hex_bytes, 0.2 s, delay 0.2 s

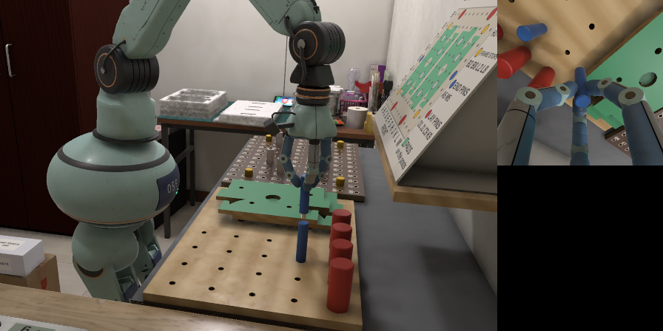R 119 297 790, 0 100 0, -7 0 100, 11, tips 0 -12 145, 13 8 146, -12 6 146. Base. Camera 1311, 1 32 95, 100 -3 0

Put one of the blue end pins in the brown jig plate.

7C8A61802800800800CF580080080080080080081080A808800800800
